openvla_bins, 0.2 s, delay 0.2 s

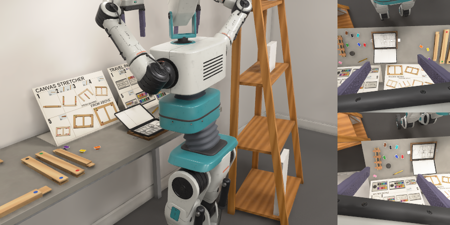R 91 -424 1892, -5 94 34, -78 18 -60, 128. L -161 -348 1648, 4 93 36, -55 32 -78, 128. Base. Camera 745, -4 -93 -35

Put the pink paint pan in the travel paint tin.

135 157 181 122 181 150 255 128 128 128 128 128 128 255 128 128 128
